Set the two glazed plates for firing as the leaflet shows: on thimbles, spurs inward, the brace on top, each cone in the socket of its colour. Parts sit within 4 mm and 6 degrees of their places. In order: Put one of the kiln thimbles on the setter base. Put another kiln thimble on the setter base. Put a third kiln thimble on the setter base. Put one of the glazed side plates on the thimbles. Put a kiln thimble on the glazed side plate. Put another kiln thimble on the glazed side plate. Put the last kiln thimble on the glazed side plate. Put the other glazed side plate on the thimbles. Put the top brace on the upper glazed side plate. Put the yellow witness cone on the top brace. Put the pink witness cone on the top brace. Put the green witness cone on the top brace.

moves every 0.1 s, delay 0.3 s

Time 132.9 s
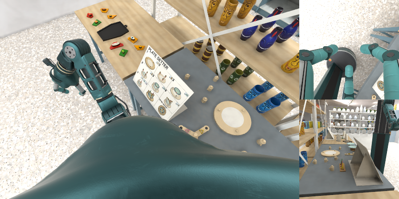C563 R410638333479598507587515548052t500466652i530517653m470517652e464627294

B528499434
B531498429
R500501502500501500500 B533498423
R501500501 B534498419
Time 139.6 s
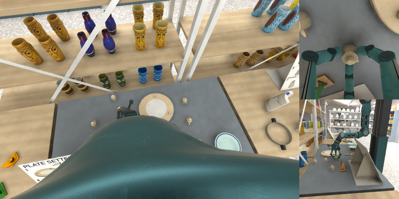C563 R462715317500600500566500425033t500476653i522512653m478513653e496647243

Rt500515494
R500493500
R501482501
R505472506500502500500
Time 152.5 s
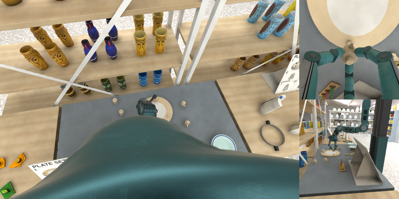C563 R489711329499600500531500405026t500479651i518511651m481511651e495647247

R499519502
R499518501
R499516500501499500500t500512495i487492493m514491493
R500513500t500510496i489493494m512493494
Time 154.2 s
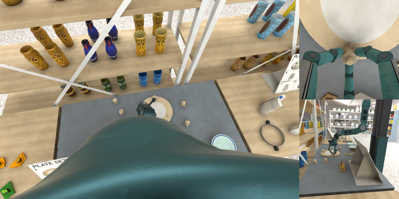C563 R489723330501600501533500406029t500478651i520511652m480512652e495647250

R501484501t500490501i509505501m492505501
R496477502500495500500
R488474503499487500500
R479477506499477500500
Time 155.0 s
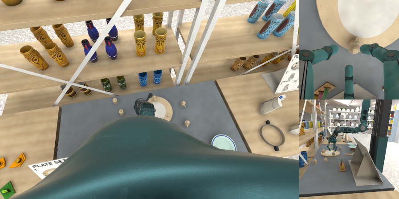C563 R484713331501600500550500413051t500466652i529517652m471517652e494647250

R468500509499462501500
R468500509499463501500
R468500508500464500500
R468501507500466500500
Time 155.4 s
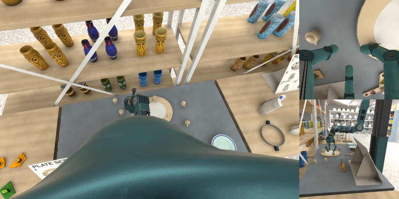C563 R470711334500600501587500451051t500466652i529517652m471517652e493647260

R468502507500470501500
R472504507500475501500
R478508506499481500500
R486508505499488500500
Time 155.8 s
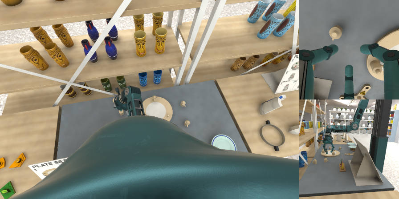C563 R456711338501600500600499502051t500466652i529517652m471517652e488643274

R494504502500494501500
hold
hold
hold
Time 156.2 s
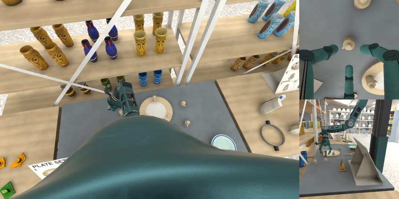C563 R447714340501600500595500531051t500466652i529517652m471517652e483638285

hold
R501509501500502500500
R501519501500503499500
R500524502
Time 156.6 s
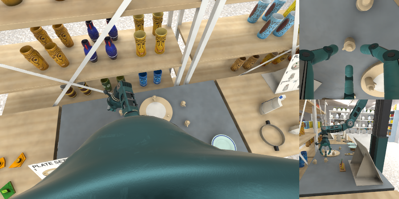C563 R446714340499600500595500533051t500466652i529517652m471517652e482638286

R499524502500501500500
R499521500
R500516500
R500508500
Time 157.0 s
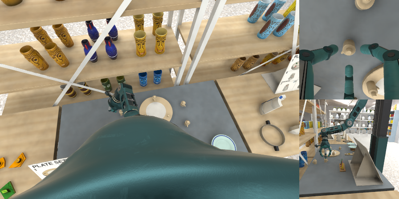C563 R446721341500600500595500530051t500466652i529517652m471517652e481636289

hold
hold
Rt500503500i499499500m502499500
Rt500508500i494496500m507496500
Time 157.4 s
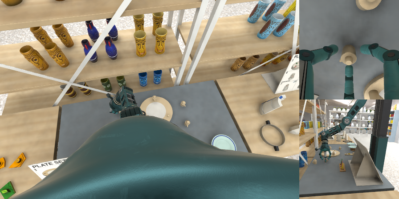C563 R446727341500600500596500529051t500466652i529517652m471517652e480632294

Rt500512500i491495500m510494500
Rt500510500i491495500m510494500
Rt500505500i496498500m504497500
Rt500501500i496498501m501500500
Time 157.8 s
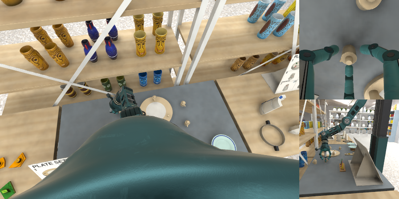C563 R446727341500600500596500529046t500470652i528516652m473516652e480632294

R500499500500501500500t500502499i499500500m502499499
R500489500500504500500t500508497i492495497m510494496
R502477500500507500500t500513495i487492493m516490492
R508468499500512500500t500512495
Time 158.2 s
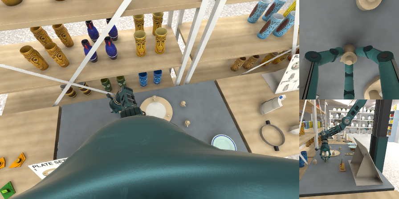C563 R446727341500600500596500529030t500478653i520512652m480512653e480632294

R514463497500518500500t500513494i485491492m518490491
R529465496500526500500t500515493i483490491m519489490
R546471495500533500500t500516493i482490490m520488489
R557483495500538500500
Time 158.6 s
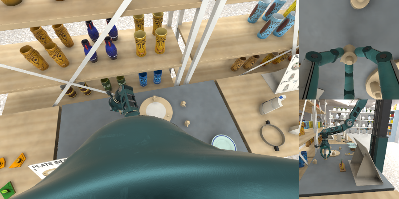C563 R448719341500600500598500520026t500480652i519511652m481511652e483638285

R561494495500541499500
R561501495500542499500
R558502496500542499500
R558502496500541499500
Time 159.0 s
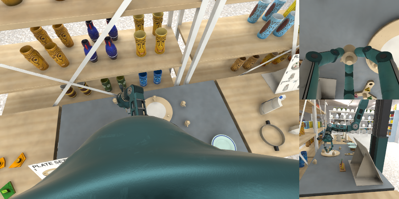C563 R464707339499600500597501475025t500480652i518511652m482511652e491645269

R560503496500541499500
R562502494500541499500
R563501492500540499500t500515493i483490491m519489489
R559501493500536499500
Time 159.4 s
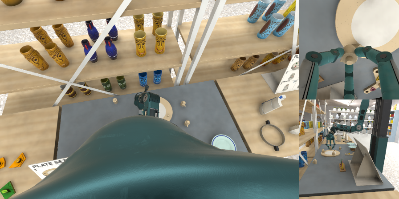C563 R489707337499600500566500424025t500480652i518511652m482511652e495647258

R553502496500530499500
R543505498500522499500
R533509499500515498500
R519509499500508498500
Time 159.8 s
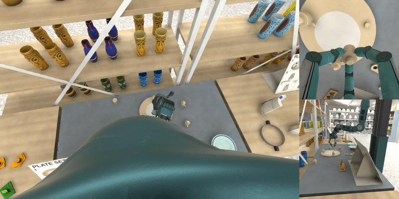C563 R514708334499600500515500401025t500480652i519511652m482511652e497647254

R507504499500503499500
R502501500
Rt500511495i488493494m514492493
hold
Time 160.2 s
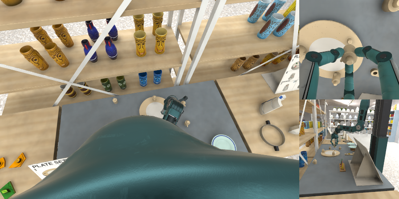C563 R528711333500600500491500400025t500480652i519511652m482511652e499647256

R500505500
R500512501500501500500
R501518501
R501520501
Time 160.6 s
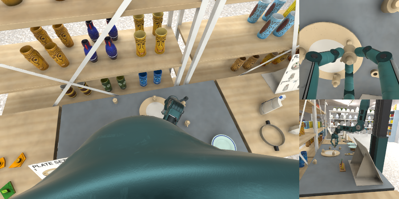C563 R529711333500600500490500401026t500480652i519511652m482511652e499647256

R501519500m515492493
R500516500t500513494i485492492m517490491
R501513500t500514494i485491492
R500510500t500511495i488493494m514492493
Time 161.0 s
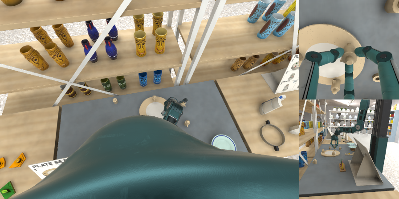C563 R529718334500600500489500401026t500480652i519511652m482511652e499647258

R501505500
Ri487493494m515492492
Rt500513494i485492492m517490491
Rt500515493i483491491m519489489
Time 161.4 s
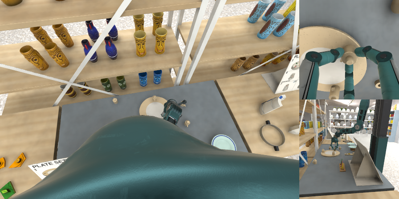C563 R529723334500600500489500401026t500480652i519511652m482511652e500647259

R501502500t500514493m519490490
Rt500506497i493496497m509495496
R500501500t500499500i500500501m500500501
Rt500499500i501501500m499501500
Rt500498500i501501500m499501500
Rt500498500i502501499m498501499
R500500500t500496500i503502500m497502500
R500492499t500490500i509505500m492505500
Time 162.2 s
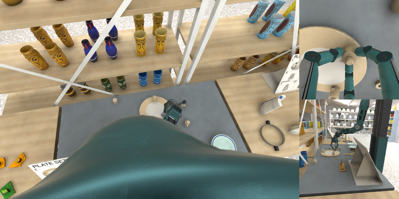C563 R530724334500600500489500401029t500478652i520511652m480511653e500647260

R500482499t500486500i513507501m488507500
R503474494500502500500t500483500i516509501m485508500
R507470486500505500500t500483500i516509500m485509500
R516476472500509500500t500483500i516509500m484509500
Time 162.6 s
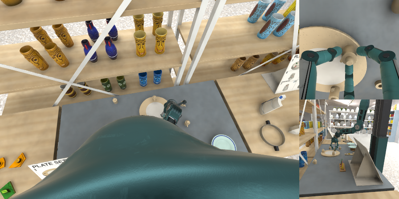C563 R529723334500600500489500401038t500473652i524514652m476514652e500647259

R524485458499513500500t500483500i516509500m484509500
R529493449499517500500t500483500i516509500m484509500
R531496446499519500500t500483500i516509500m484509500
R531498446499521500500t500485500i516509499m484509499
